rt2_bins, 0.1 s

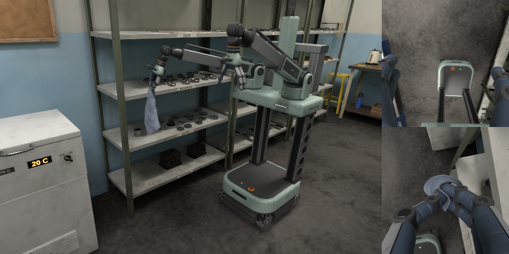R 774 -399 1042, 36 -12 -93, -15 -99 6, 0, tips 0 -5 146, 12 4 148, -12 4 147. L 684 170 1163, 0 0 -100, 0 -100 0, 126, tips 0 75 145, 12 -74 147, -12 -74 147. Camera 1621 976 1442, -60 -70 -38, -77 64 2

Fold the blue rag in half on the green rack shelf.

0 128 128 128 128 128 128 255 128 128 128 128 128 128 128 128 128 128 128 128 128 128 128 0 128 128 128 128 128 128 128 128 128
